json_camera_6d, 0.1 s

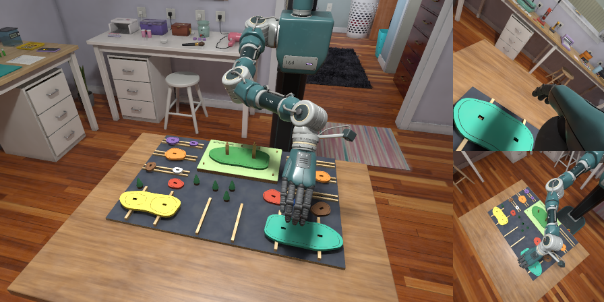R 190 134 729, -3 86 51, -25 49 -83, 96, tips 16 -24 116, 21 117 118, 4 118 118, -13 119 115, -28 115 94. Camera 667, 0 -80 -60
{"arm": {"position": [0.190, 0.134, 0.729], "rotation": [0.967, 0.156, -0.203, -0.255, 0.490, -0.834], "gripper": 0.096, "thumb": [0.016, -0.024, 0.116], "index": [0.021, 0.117, 0.118], "middle": [0.004, 0.118, 0.118], "ring": [-0.013, 0.119, 0.115], "little": [-0.028, 0.115, 0.094]}}

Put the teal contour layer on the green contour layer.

{"arm": {"position": [0.198, 0.170, 0.724], "rotation": [0.966, 0.157, -0.206, -0.257, 0.479, -0.839], "gripper": 0.096, "thumb": [0.015, -0.024, 0.117], "index": [0.021, 0.117, 0.117], "middle": [0.004, 0.119, 0.118], "ring": [-0.013, 0.119, 0.115], "little": [-0.028, 0.115, 0.094]}}
